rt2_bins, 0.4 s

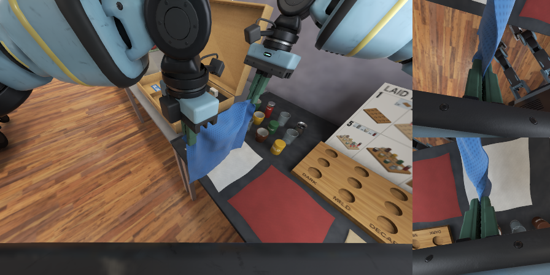R 527 -131 1102, -19 23 -95, 77 63 0, 3. L 392 37 1083, -3 4 -100, -78 -63 0, 2. Base. Head 0 49. Camera 187 0 1320, 66 0 -75, 0 -100 0

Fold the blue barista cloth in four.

0 129 129 124 127 128 127 241 129 129 124 126 130 128 255 128 128 128 128 128
